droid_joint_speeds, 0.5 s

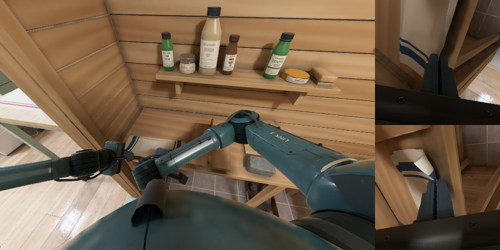R joints 66 5 -103 108 33 -108 36, 383 3 28, 57 -24 -78, -72 30 -62, 2. L joints 77 56 -111 123 -154 49 -18, 449 169 28, 57 -23 -79, -73 30 -62, 2. Torso joints 304. Base. Head -12 46. Camera 108 -17 513, 68 -15 -72, -21 -98 0

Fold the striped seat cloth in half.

[-0.04, -0.03, 0.01, 0.01, 0.03, -0.03, 0.02, 1.00, 0.01, 0.04, -0.02, 0.05, 0.07, 0.02, -0.04, 1.00, 0.000, 0.000, 0.000, 0.000, 0.00, 0.00]
